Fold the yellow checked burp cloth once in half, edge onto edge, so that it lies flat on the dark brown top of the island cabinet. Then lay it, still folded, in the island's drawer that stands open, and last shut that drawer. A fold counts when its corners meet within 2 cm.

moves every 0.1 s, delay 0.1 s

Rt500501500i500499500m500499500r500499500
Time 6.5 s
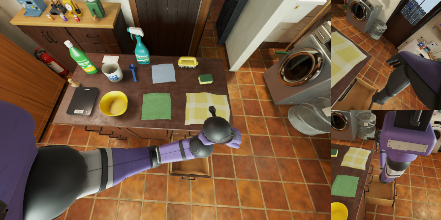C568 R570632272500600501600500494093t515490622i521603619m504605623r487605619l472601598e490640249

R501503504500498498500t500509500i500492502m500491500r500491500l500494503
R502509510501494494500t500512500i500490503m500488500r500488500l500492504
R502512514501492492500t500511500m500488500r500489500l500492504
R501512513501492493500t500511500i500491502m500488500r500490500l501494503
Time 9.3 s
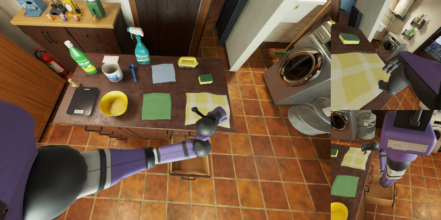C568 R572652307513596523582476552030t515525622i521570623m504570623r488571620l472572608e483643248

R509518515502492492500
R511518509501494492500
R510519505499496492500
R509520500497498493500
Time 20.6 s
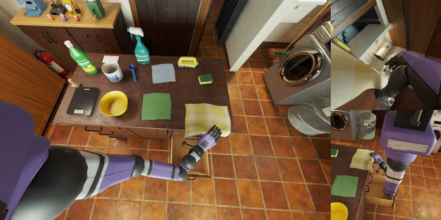C568 R576676286560553560538415538074t515503622i521592622m504592623r487593619l472592603e466647239

R499500498t500509500i500492501m500492500r500491500l500493502
R499500497t500512500i500488501m500488500r500487500l500490503
R499501496t500511500i500488501m500488500r500488500
R499501497t500507500i500489500m500488500r500488500l500494502
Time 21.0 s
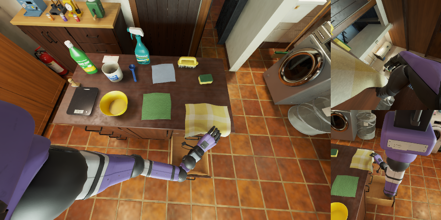C568 R575676285560553560538415538056t515511622i521583623m504583623r487583619l472585605e466647239

R498501496t500504500i500492500m500495500r500495500l500494501
R498501496t500504500m500495500r500495500l500493501
R498501496t500506500l500498500
R499501496t501504499i500491499m500496499r500491500l500493501
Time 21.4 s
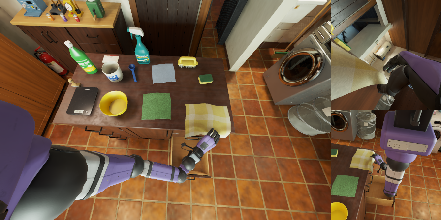C568 R575676283560553560538415537041t515518622i521574623m504574623r487575619l472577607e466647239

R499501496t500499500i500499500m500499500r500499500l501499501
R499500496t500502500i500501500
R498500496
R498501496
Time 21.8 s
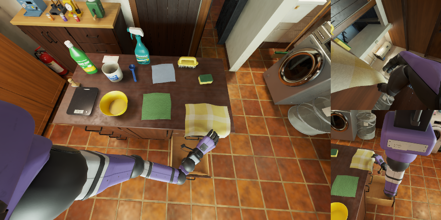C568 R574676282560553560538415537037t515520622i521572623m504573623r487573619l473575608e466647239

Rt500501500
hold
hold
hold
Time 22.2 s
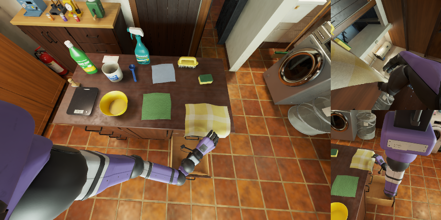C568 R574677281560553560538415538036t515522622i521573623m504573623r487573619l473576607e466647238

hold
hold
hold
hold
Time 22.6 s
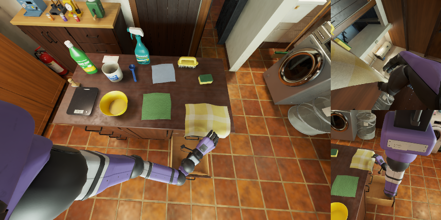C568 R574677281560553560538415538036t515522622i521573623m504573623r487573619l473576607e466647238

hold
hold
hold
Rt500506500i500493500m500495500r500495500l500495500
R499501500
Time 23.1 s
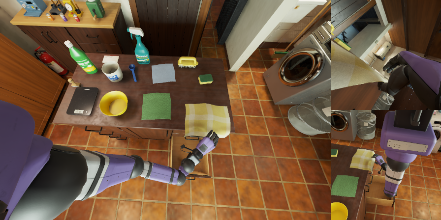C568 R574677281560553560538415538036t515522622i521573623m504573623r487573619l473575608e466647238

R499502500i500492500m500495500r500495500l500495500
R499502500t500505500i500492499m500495500r500495500l500494500
R500502501t500505500i500493499m500495500r500495500l500494500
R499502501t500505500i500495499m500495500r500495500l500495500
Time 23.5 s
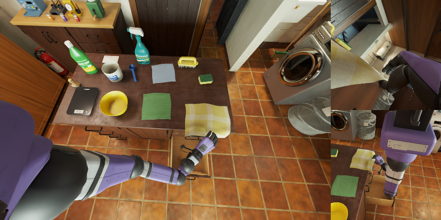C568 R573677281560553560538415538020t515529622i521562623m504566623r487566619l473568608e466647238

R499502500t500505500i500495499m500495500r500495500l500496500
R499502500t500505500i500496499m500495500r500495500l500496500
Rt500505500m500495500r500495500l500496500
Rt500505500i500496499m500495500r500495500l500496500
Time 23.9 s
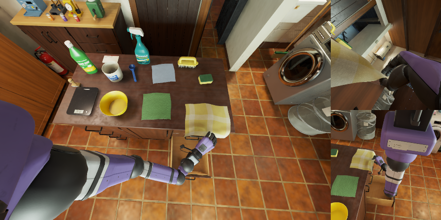C568 R573678281560553560538415538008t515535622i521556621m504560623r487560619l473562608e466647239

Rt500505500m500495500r500495500l500496500
Rt500505500m500494500r500495500l500496500
Rt500505500i500496499m500494500r500495500l500495499
Rt500506499m500494499r500495500l500495499
